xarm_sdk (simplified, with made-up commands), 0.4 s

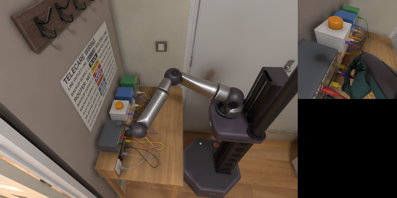R 643 156 954, 42 5 -90, -3 -100 -7, 0, tips 17 36 106, 19 56 108, 7 45 63, -10 43 56, -22 42 51. Base. Camera 394 685 1845, 14 -67 -73, -99 -13 -6
arm.set_servo_cartesian([643.1, 155.8, 953.9, -175.9, -24.9, -3.5])
arm.set_gripper_position(0)
arm.move_thumb(17.5, 35.7, 105.9)
arm.move_index(18.6, 56.1, 107.8)
arm.move_middle(6.5, 44.7, 62.8)
arm.move_ring(-9.7, 42.5, 56.1)
arm.move_little(-21.9, 42.0, 51.2)
base.move(0.0, 0.0, 0.0)

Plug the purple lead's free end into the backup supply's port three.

arm.set_servo_cartesian([648.6, 156.0, 950.0, -175.5, -25.2, -3.6])
arm.move_thumb(18.5, 40.7, 103.8)
arm.move_index(19.6, 51.0, 105.8)
arm.move_middle(6.5, 44.7, 62.7)
arm.move_ring(-10.7, 43.5, 55.1)
arm.move_little(-21.6, 42.0, 51.2)
